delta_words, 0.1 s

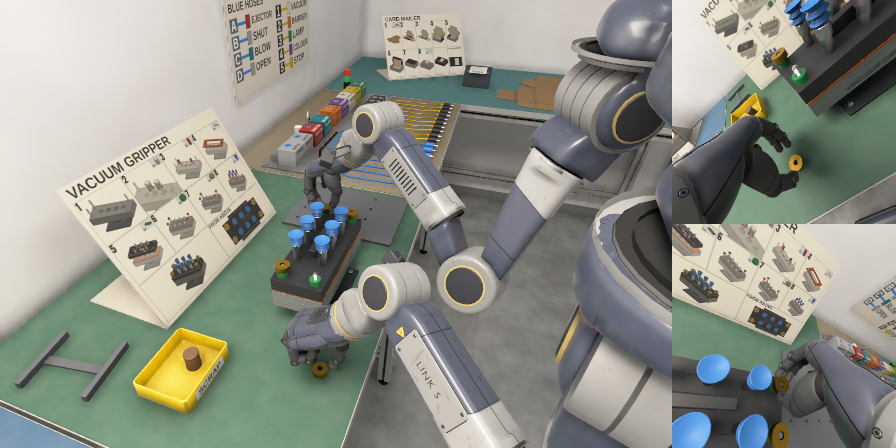R -25 476 746, 0 100 0, -77 0 64, 15, tips 6 31 123, 24 60 125, 5 63 125, -10 41 57, -21 40 52. L -26 568 433, 0 100 0, 92 0 -39, 36, tips 16 -21 124, 24 -72 126, 6 -73 125, -10 -40 66, -21 -39 60. Base. Camera 1411, 0 57 82, 100 0 0

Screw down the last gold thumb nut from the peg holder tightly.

R away 1 cw 17 close 15t517532487i497485493m500482492r500500500l500501499 L right 0 open 1t500500500i500500500m500500500r500500500l500500500 B500500500
